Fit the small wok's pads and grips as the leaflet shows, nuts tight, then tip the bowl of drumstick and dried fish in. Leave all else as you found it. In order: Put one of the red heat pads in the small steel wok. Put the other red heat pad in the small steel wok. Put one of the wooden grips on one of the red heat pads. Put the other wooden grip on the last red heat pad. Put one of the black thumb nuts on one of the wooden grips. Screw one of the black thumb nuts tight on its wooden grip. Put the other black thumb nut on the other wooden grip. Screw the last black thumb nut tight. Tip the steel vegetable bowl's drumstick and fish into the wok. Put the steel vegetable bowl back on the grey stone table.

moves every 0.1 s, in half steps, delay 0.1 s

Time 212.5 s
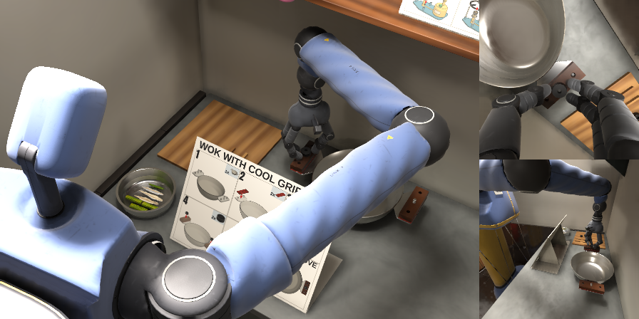C547 R540858593500600499404499474028t500474677i515524678m485524679e581750497

R497498499500440500500
R496498497500440500500
R496496497500446500500
R497496499500468500500m500500499
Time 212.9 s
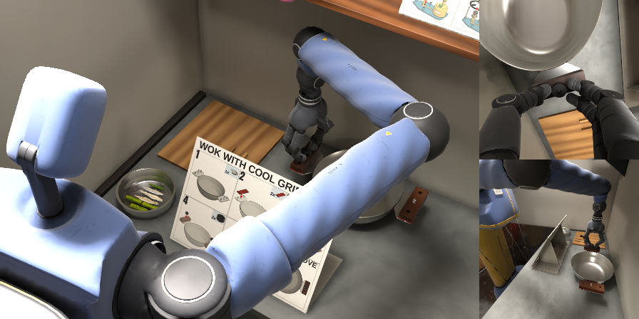C547 R540858593500600498422499438028t500474677i515524678m485525679e581748497

hold
hold
hold
hold
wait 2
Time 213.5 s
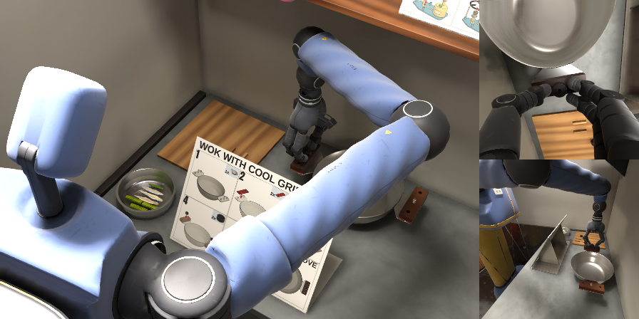C547 R540858593500600499427499431028t500474677i515524678m485524678e581747497

Rt500505500i500496500m500496500
hold
Rt500505500i500496500m500496500
Rt500499499i500495500m500496500
Rt500499499m500496500
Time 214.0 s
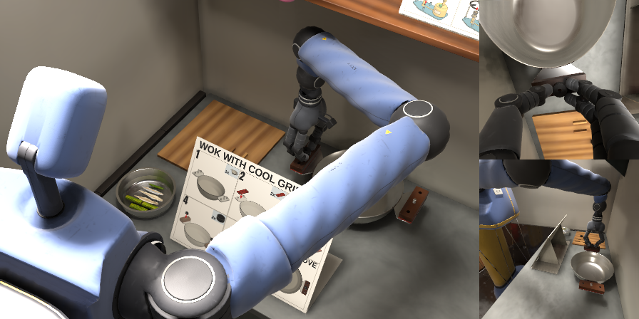C547 R540858593500600499427499431021t500476677i515519678m485519678e581747497

Ri500499500m500496500
Ri500501500m500496500
Rt500499500m500496500
Rt500501500i500499500m500499500
Rt500504499i500496499m500498499
Rt500503499m500499499
Rt500503499m500498499
hold
Rt500503499
Rt500504499i500496499m500497499
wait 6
R499496498500510500500
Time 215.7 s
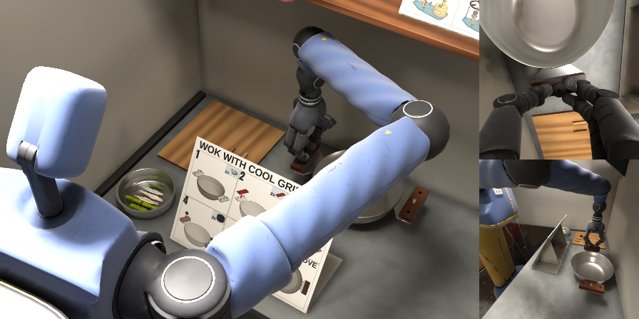C547 R540858593500600499427499431018t500476676i515518678m485517678e581747497

R499496498500518500500
R497498499502520499500
R497498499502522499500
R499496498500522500500
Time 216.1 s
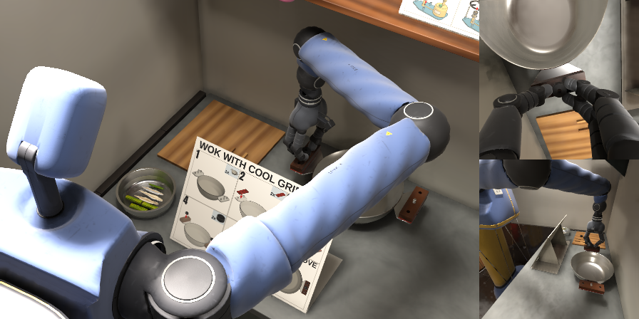C547 R540858593500600499420499439018t500477676i515518678m485517678e581748497

R499496498499520498500
R497498499499520498500
R497498499500522500500
R497496499500522500500
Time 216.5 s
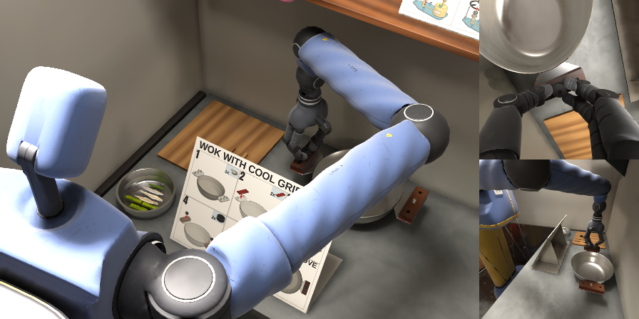C547 R540858593500600499411500455018t500477676i515518678m485517678e581750497

R497496499500520500500
R497498499500520500500
R497496499500522500500
R497496499500522500500
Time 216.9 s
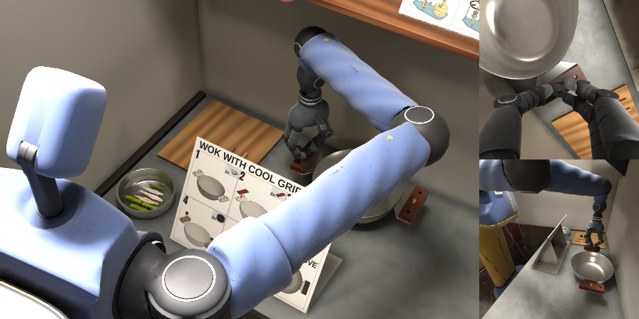C547 R540858593500600499405499470018t500477676i515517678m485517678e581751496

R497498499500522500500
R497496499499520498500
R497496499499520498500
R497498499502522499500
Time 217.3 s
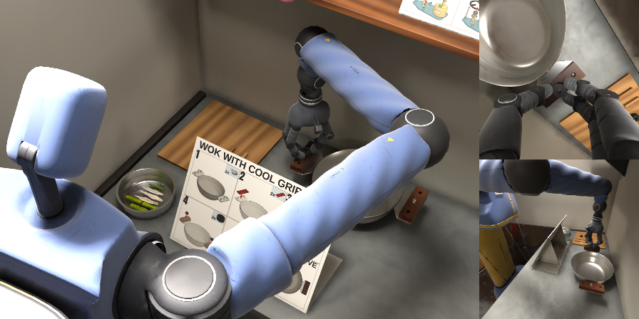C547 R540858593500600498401499484018t500477676i515517678m485517678e581752497

R497496499502522499500
R499496498500520500500
R497498499500520500500
R497498499500522500500
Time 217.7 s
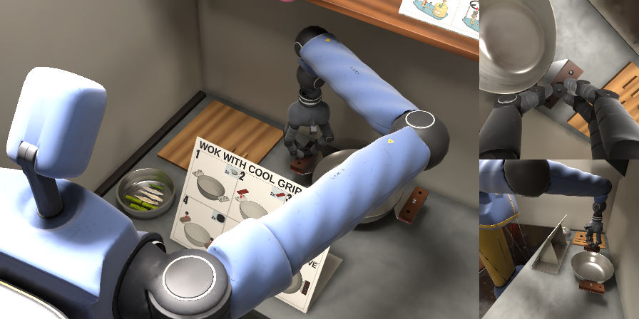C547 R540858593500600499400500500018t500477676i515517678m485517678e582754496

R497496499500522500500
R497496499500520500500
R497498499500518500500
R497496499500512500500
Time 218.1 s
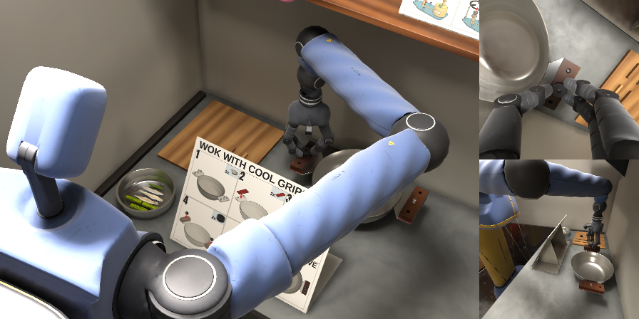C547 R540858593499600499401499516018t500477676i515517678m485516678e582755496

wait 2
Rt500502499i500498499m500498499
Rt500501500i500499500m500499500
Rt500499500i500501500m500501500
Rt500498500i500503500m500503500
Rt500497500i500504500m500504500
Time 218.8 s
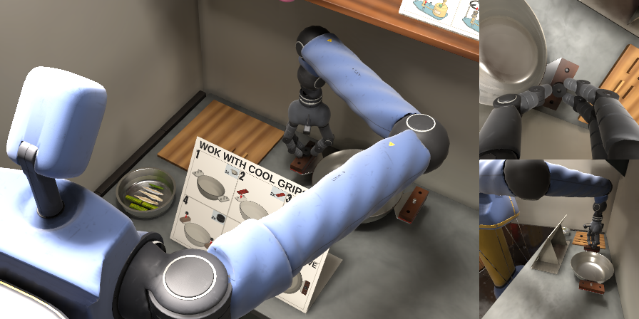C547 R540858593499600499402499522020t500475676i515518678m485517678e582755496

hold
Rt500499500i500504500m500505500
Rt500501500
hold
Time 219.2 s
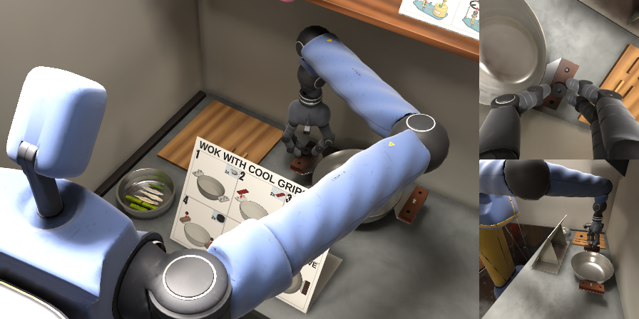C547 R540858593499600499402499522027t500473676i515522678m485522678e582755496

hold
Rt500504500i500495500m500496500
Rt500505500
Ri500495500m500496500
Rt500499500i500495500m500495500
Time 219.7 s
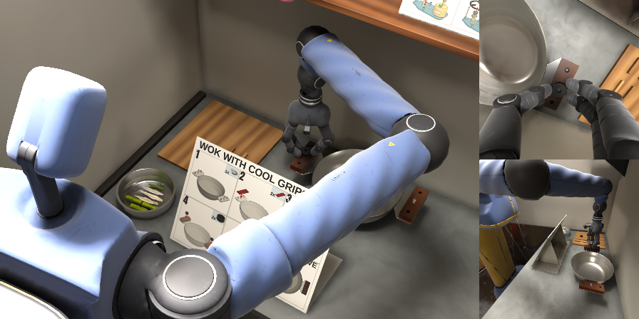C547 R540858593499600499402499522022t500476677i515520678m485521678e582755496

Ri500495500
Ri500500499m500495500
Ri500501499m500495500
R499498498m500495500
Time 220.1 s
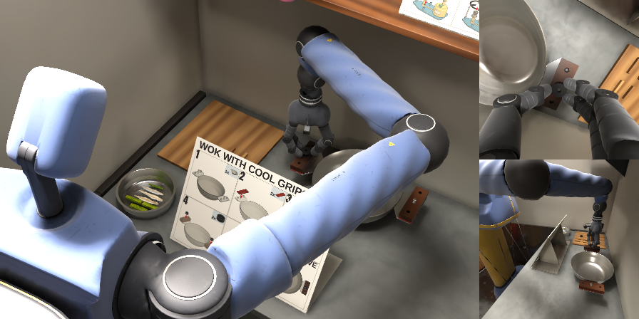C547 R540858593499600499402499522020t500475677i515518678m485516678e582755496

Rt500503499i500496499m500499499
Rt500506498i500494499m500497498
Rt500506498
Rt500504499i500496499m500497499
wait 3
R497498499499502498500
R497498499499514498500
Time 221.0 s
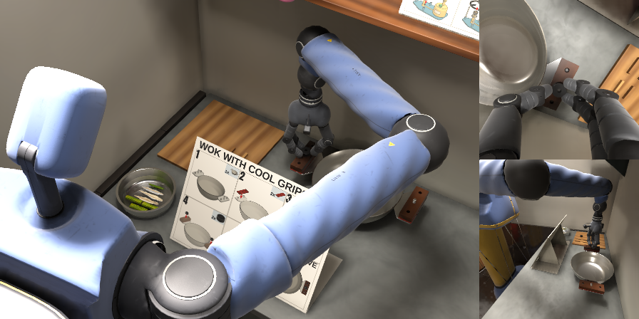C547 R540858593499600499403500522018t500476676i515517678m485516678e582755496

R497498499502524499500
R497498499502530499500
R498496496500530500500
R497498499500530500500
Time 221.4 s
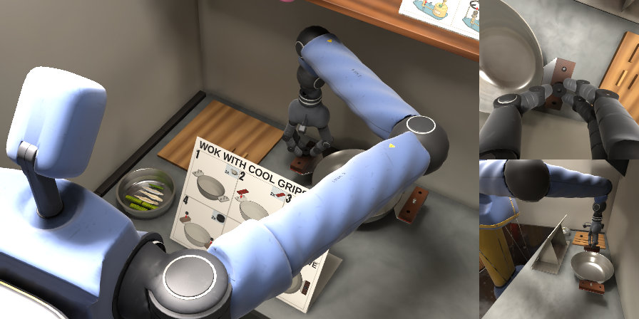C547 R540858593499600499409500542018t500476676i515517678m485516678e582757496

R497498499499530498500
R496496497499530498500
R497498499500530500500
R497498499500530500500
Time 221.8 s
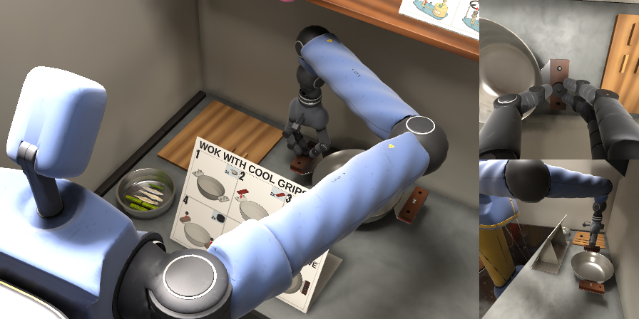C547 R540858593499600499421500562017t500476676i515517678m485516678e582757496

R496496497500530500500
R496498497500530500500
R497498499500530500500
R497496499499530498500
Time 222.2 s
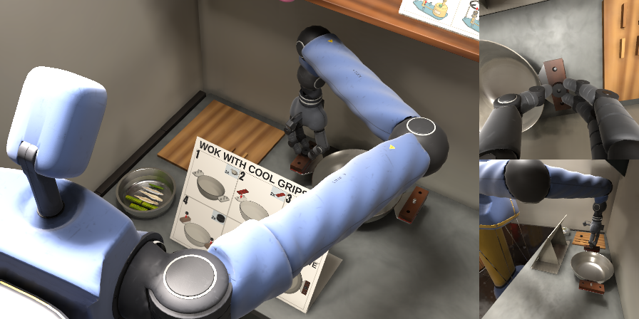C547 R540858593499600499438500578017t500476676i515517678m485516678e582757496

R496498497499530498500
R497498499500530500500
R497496499500530500500
R496496497500530500500
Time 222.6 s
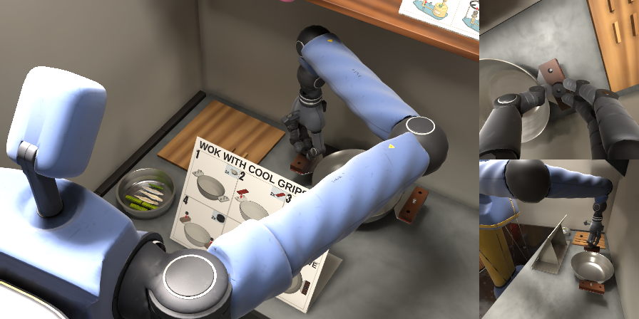C547 R540858593499600499458501591017t500476676i515517678m485516678e582757496

R496498497502528499500
hold
R497496499500504500500
Rt500505498
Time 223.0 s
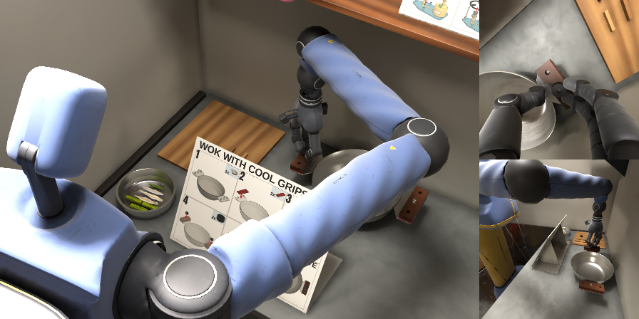C547 R540858593499600499470500595017t500476676i515517678m485516678e582758495

Rt500504499
R497498499499508498500i500497500
R497498499499536498500
R497496499500562500500
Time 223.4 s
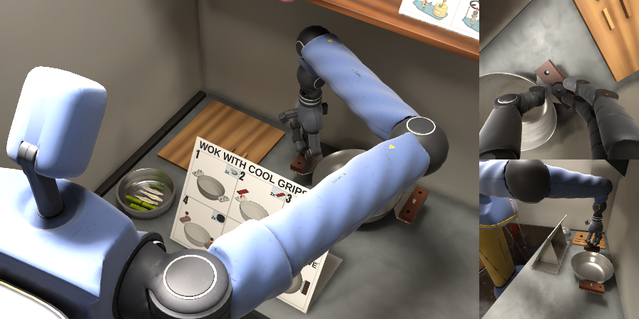C547 R540858593500600499481501598017t500476677i515516678m485516678e582757496

R496498497500574500500
R496498497499576498500t500505498i500497499
R497496499499576498500m500496498
R497498499500568500500t500506498i500496498
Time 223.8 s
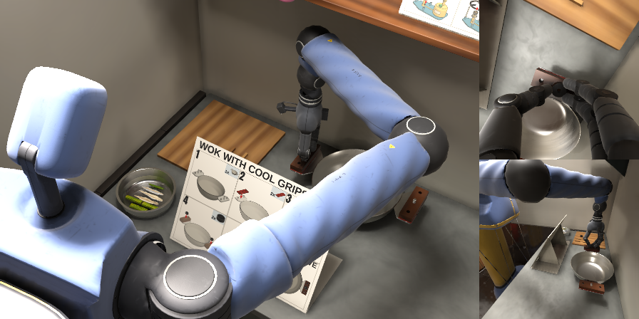C547 R540858593500600499531501595017t500476676i515516678m485516678e582757496

R497498499500540500500
hold
Rt500505498i500497499m500497499
Rt500504499i500498500m500498500
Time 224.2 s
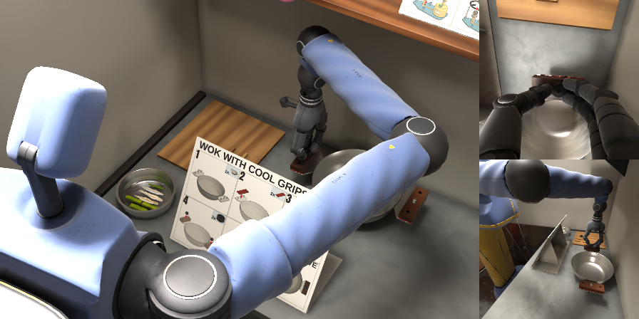C547 R540858593499600499554501584017t500476676i515516678m485515678e582757496

Rt500503499i500499500m500499500
Rt500501500i500499500m500499500
Rt500499500i500501500m500501500
Rt500498500i500502500m500502500
Rt500497500i500504500m500504500
Rt500497500
Rt500499500i500505500m500505500
Rt500502500i500504500m500505500
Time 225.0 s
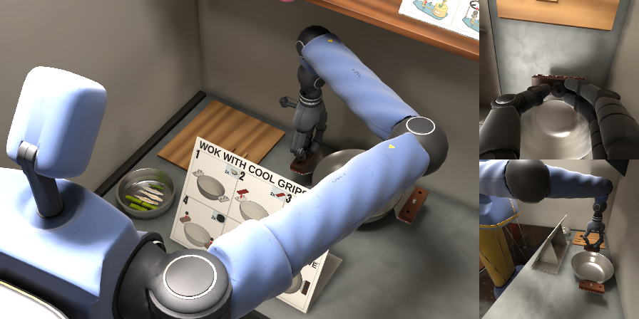C547 R540858593499600499553501585024t500473677i515520678m485519678e582757496

hold
Ri500502500
hold
hold
R497496499500494500500
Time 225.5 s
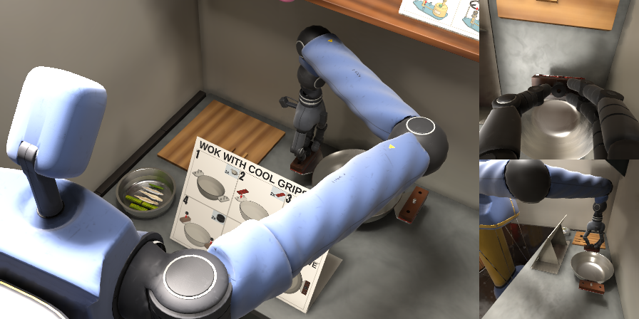C547 R540858593499600499553501585027t500474677i515524678m485524678e582757496

R497496499500472500500
R497498499500450500500
R497498499500442500500
R499496498500440500500
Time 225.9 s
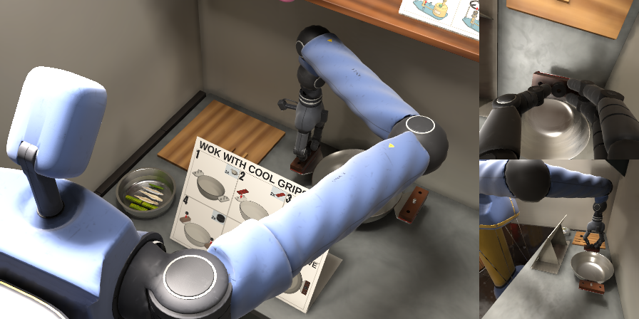C547 R540858593499600499535501594027t500474677i515524678m485524678e582756496

R499496498500440500500
R497498499501440502500
R496496497501440502500
R496496497500440500500
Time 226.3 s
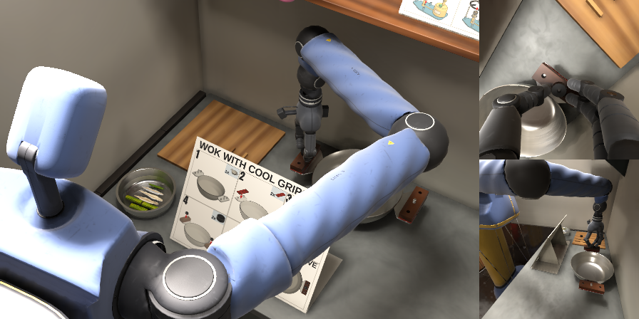C547 R540858593499600499489501599027t500474677i515524678m485524678e582755496

R497498499500440500500
R497498499500440500500
R497496499500440500500
R497496499500440500500
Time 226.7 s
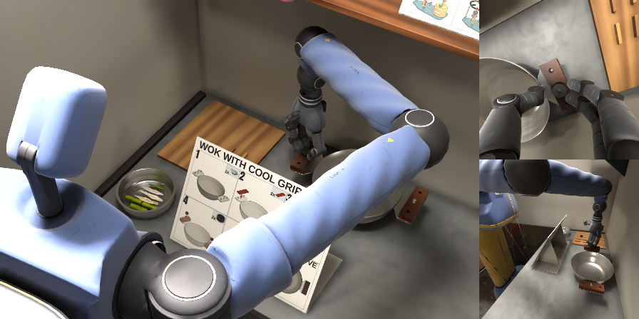C547 R540858593500600499446501584027t500474677i515524678m485524678e581752496

R497496499500440500500
R497498499500440500500
R497498499501440502500
R497498499501440502500
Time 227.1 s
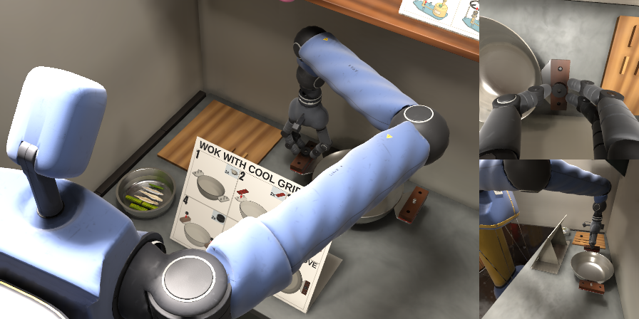C547 R540858593500600498414501551027t500474677i515524678m485524678e581750497

R497496499500440500500
R497496499500440500500
R497496499500440500500
R497496499500440500500
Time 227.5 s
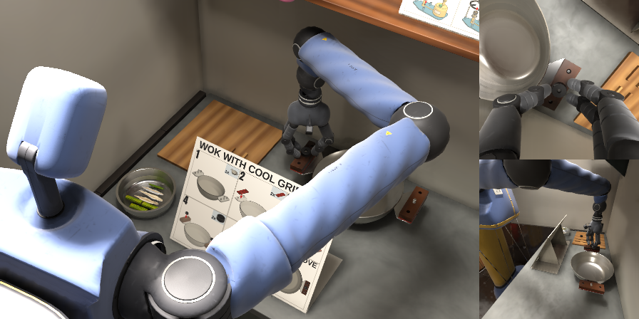C547 R540858593500600498400500501027t500474677i515524678m485524678e581747497

R497496499500440500500
R496498497500440500500
R496498497501440502500
R497496499501440502500
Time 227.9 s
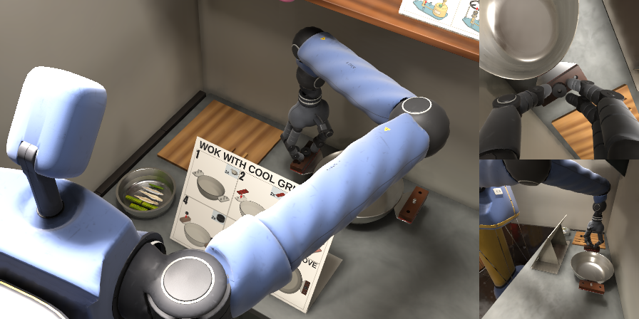C547 R540858593500600498410499456027t500475677i515524678m485524678e580744497

R497496499500440500500
R497498499500440500500
R497498499500446500500
R497496499500470500500
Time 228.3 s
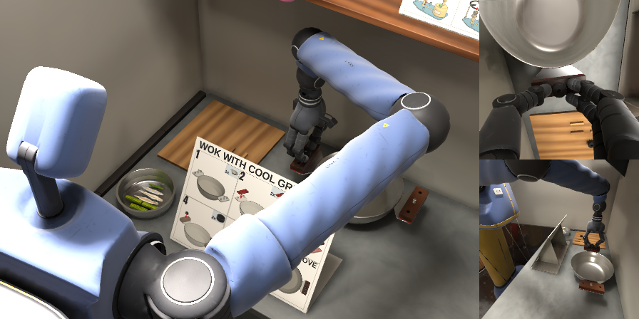C547 R540858593500600499435499424027t500475677i515524678m485524678e580742498

R496498497500492500500
hold
hold
hold
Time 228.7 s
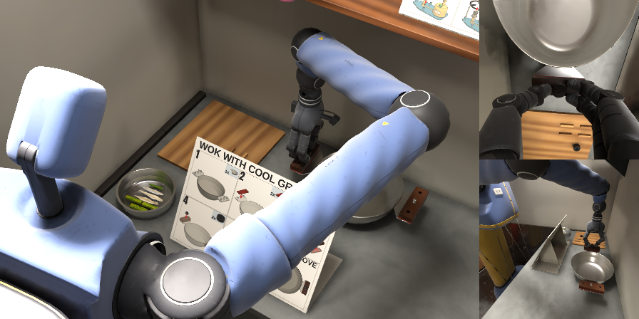C547 R540858593500600499446499416027t500475677i515524678m485524678e580741498

R498498501
hold
Rt500499500
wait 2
Rt500504500i500495500m500495500
hold
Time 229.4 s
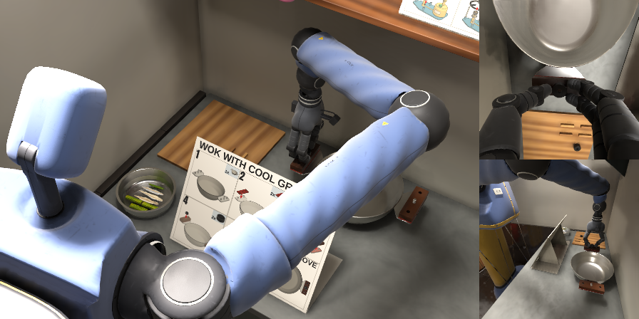C547 R540858593500600499446499416026t500475676i515524678m485524678e580741498

Rt500505500i500495500m500495500
Rt500499500i500495500m500495500
Ri500495500m500495500
R496496497i500499500m500499500
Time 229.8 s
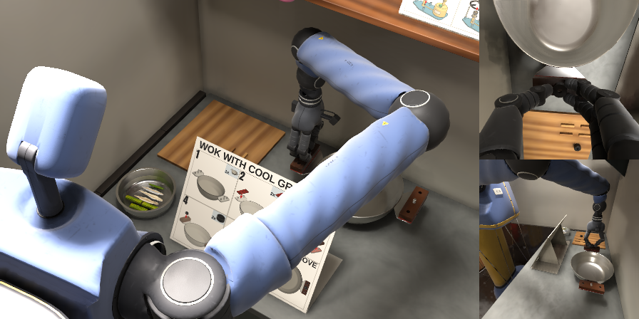C547 R540858593500600499446499416019t500476677i515518678m485518678e580741498

Rt500505499i500499499m500498499
Rt500508498i500497498m500497498
Rt500508498m500496498
Ri500496499
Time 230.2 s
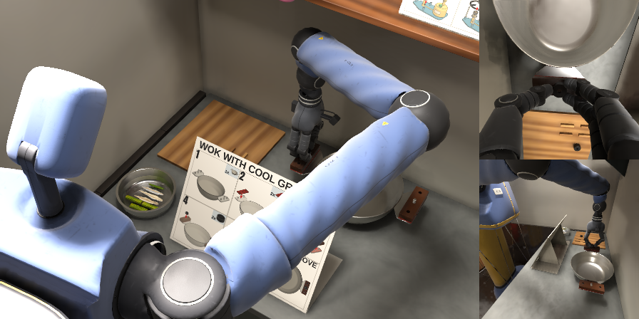C547 R540858593500600499446499416017t500478677i515517678m485517678e580741498

hold
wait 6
R497496499500506500500
R497496499500536500500
R497496499502564499500
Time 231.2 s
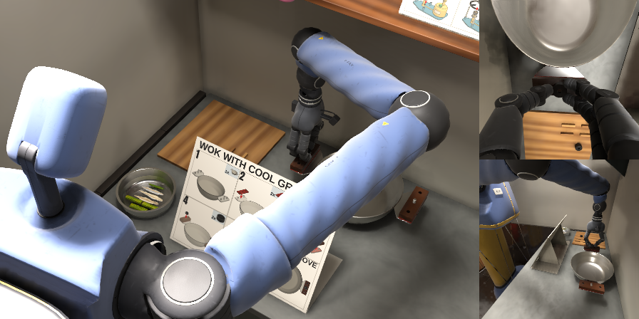C547 R540858593500600498441499419017t500478677i515517678m485518678e580742498

R497498499502576499500
R497498499499578498500
R497496499499578498500
R497498499499578498500
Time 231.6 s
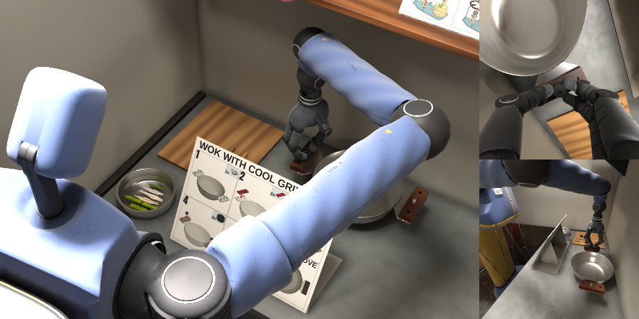C547 R540858593500600499404500471017t500478677i515517678m485518678e581748497

R497498499500578500500
R497496499500578500500
R497498499499578498500
R499498498499578498500
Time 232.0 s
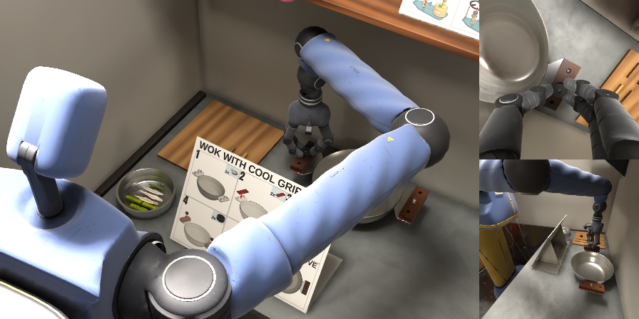C547 R541858593499600498403500523017t500478677i515517678m485518678e581752496

R497496499501578497500
R496498497501578497500
R496496497500578500500
R497496499500578500500
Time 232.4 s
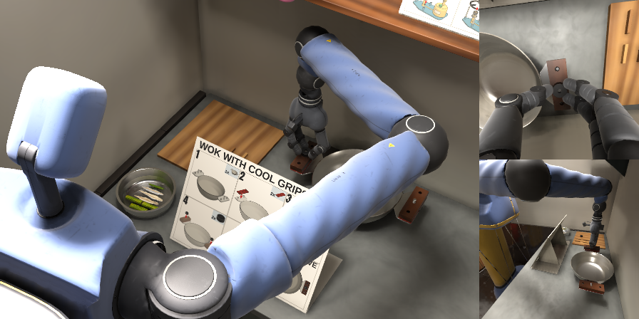C547 R540858592500600499433501574017t500478677i515517678m485518678e582756496

R497498499499578498500
R496498497499578498500
R497496499500578500500
R499498498500482500500i500499499m500493498
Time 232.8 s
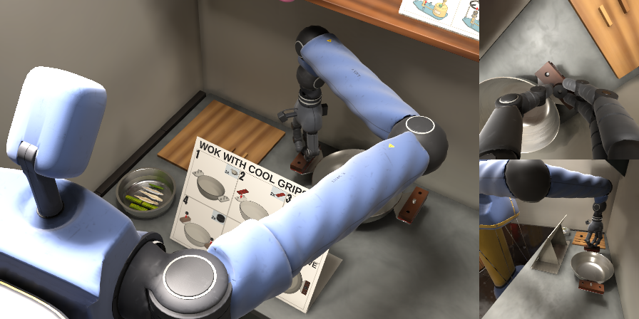C547 R540858593499600499493501600016t500479676i515515677m485521678e582757496

hold
hold
hold
R497498499
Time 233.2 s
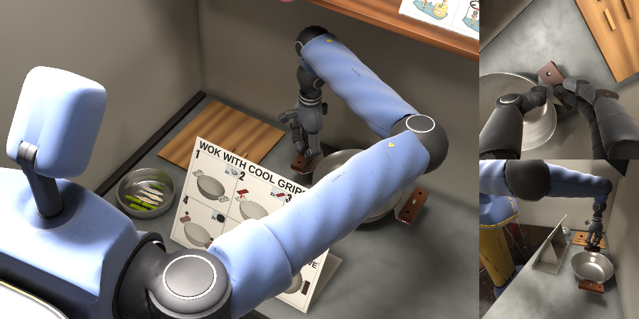C547 R540858593500600499471501596017t500479676i515516677m485520678e582756496

Rt500503499m500495499
Rt500501500i500499500m500499500
Rt500499500i500501500m500501500
Rt500498500i500503500m500503500
Rt500497500i500504500m500504500
Rt500497500
Rt500498500i500503500m500503500
Ri500501500m500503501
R497496499
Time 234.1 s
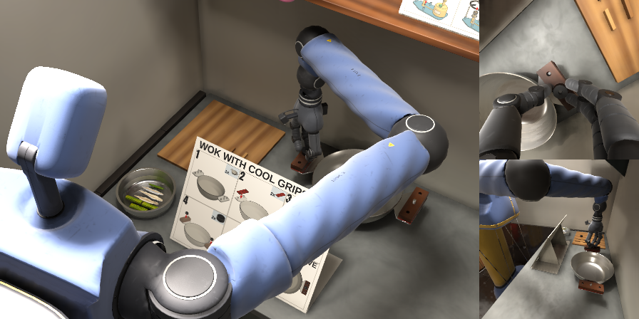C547 R540858592500600498471501596025t500475677i515521678m485524678e582756496

Rm500503501
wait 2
Rm500502500e497492504
R499496498
hold
